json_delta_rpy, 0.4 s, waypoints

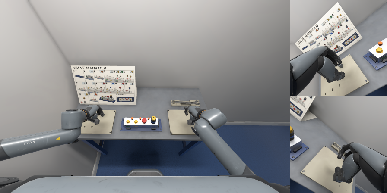R 433 -270 148, -1 0 -100, 100 1 -1, 16, tips 17 24 107, 26 69 109, 6 44 75, -13 40 66. L 437 286 154, 1 0 -100, -100 0 -1, 29, tips 17 -24 124, 25 -69 125, 6 -70 124, -13 -40 67. Base. Head 0 52. Camera 125 0 751, 62 0 -78, 0 -100 0

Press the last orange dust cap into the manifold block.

{"right": {"position": {"x": 0.3, "y": -0.7, "z": 0.0}, "rotation": {"roll": -0.2, "pitch": -0.4, "yaw": 0.1}, "grip": 0.17, "thumb": {"thumb_x": 0.0, "thumb_y": -1.0, "thumb_z": 0.1}, "index": {"index_x": 0.1, "index_y": 0.0, "index_z": 0.0}, "middle": {"middle_x": 0.0, "middle_y": 0.1, "middle_z": -0.8}, "ring": {"ring_x": -0.1, "ring_y": 0.0, "ring_z": 0.1}}, "left": {"position": {"x": -0.3, "y": 4.7, "z": -0.1}, "rotation": {"roll": 0.3, "pitch": 0.0, "yaw": 0.3}, "grip": 0.31, "thumb": {"thumb_x": 0.0, "thumb_y": 0.6, "thumb_z": -0.3}, "index": {"index_x": 0.1, "index_y": 0.4, "index_z": 0.1}, "middle": {"middle_x": 0.0, "middle_y": -0.1, "middle_z": 0.0}, "ring": {"ring_x": -0.2, "ring_y": -0.4, "ring_z": -0.5}}, "head": {"pan": 0.1, "tilt": 0.0}}
